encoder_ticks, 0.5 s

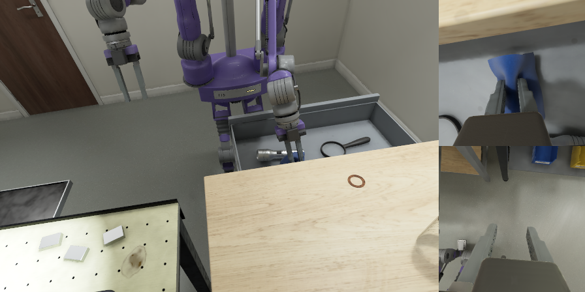R joints 25 -3 87 10 69 -27, 417 -345 309, 26 0 -97, 0 -100 0, 40. L joints -11 29 123 -17 60 14, 574 110 71, 41 15 -90, 0 -99 -17, 16. Torso joints 272. Camera 1061 -115 682, -71 -1 -70, 10 99 -12
2331,2017,3037,2167,2829,1740,40,1920,2377,3448,1854,2734,2210,16,272

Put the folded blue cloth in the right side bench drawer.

2332,2018,3037,2167,2829,1740,40,1967,2391,3476,1947,2710,2151,9,272
